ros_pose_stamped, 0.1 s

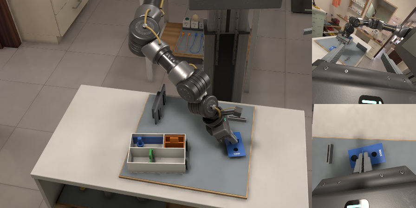R 587 -24 893, -5 52 -85, 100 10 0, 3. L 392 235 1144, 19 -98 -7, -94 -20 27, 110. Camera 1471 -172 1918, -72 -9 -69, -6 100 -6
right_pose: {position: {x: 0.5870, y: -0.0237, z: 0.8932}, orientation: {x: -0.646, y: -0.714, z: -0.182, w: 0.202}}
right_gripper: {position: 0.0029}
left_pose: {position: {x: 0.3916, y: 0.2349, z: 1.1443}, orientation: {x: 0.623, y: -0.381, z: 0.462, w: 0.503}}
left_gripper: {position: 0.1100}

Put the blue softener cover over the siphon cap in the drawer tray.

right_pose: {position: {x: 0.5870, y: -0.0246, z: 0.9389}, orientation: {x: -0.645, y: -0.714, z: -0.182, w: 0.202}}
right_gripper: {position: 0.0000}
left_pose: {position: {x: 0.3911, y: 0.2347, z: 1.1445}, orientation: {x: 0.623, y: -0.381, z: 0.463, w: 0.502}}
